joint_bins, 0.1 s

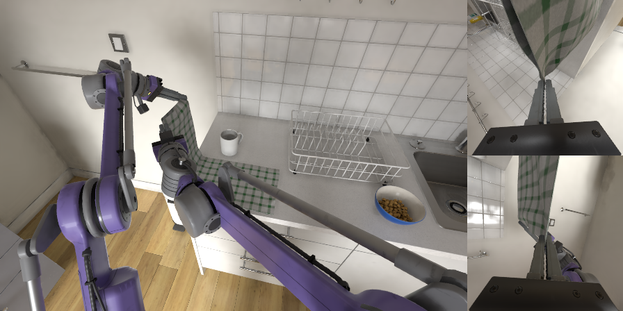R joints -49 17 109 -72 16 68, 517 336 307, 82 56 -14, -57 82 -5, 3. L joints 30 42 76 58 73 -24, 704 357 298, 62 -56 -55, 0 71 -71, 3. Torso joints 332. Camera 37 18 707, 71 16 -69, 22 -98 0

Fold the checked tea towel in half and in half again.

128 126 130 128 129 129 0 125 123 130 124 124 128 15 128
